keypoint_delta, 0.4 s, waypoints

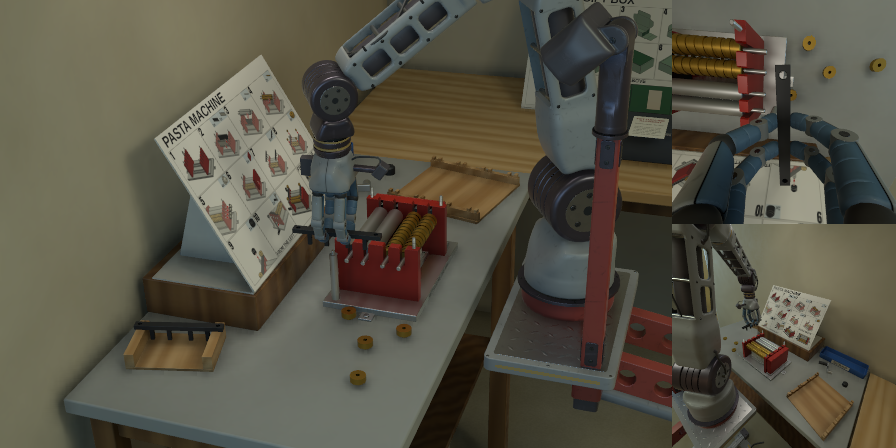R -37 814 1531, 0 100 6, -25 6 -97, 8, tips 18 -12 146, 18 13 146, -18 12 146, -18 -12 146. Base. Camera 976, -2 46 89, 100 5 0

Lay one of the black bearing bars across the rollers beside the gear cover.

R574471644502501493503500510t500513494i500480491m500481491r500519492 B500500500
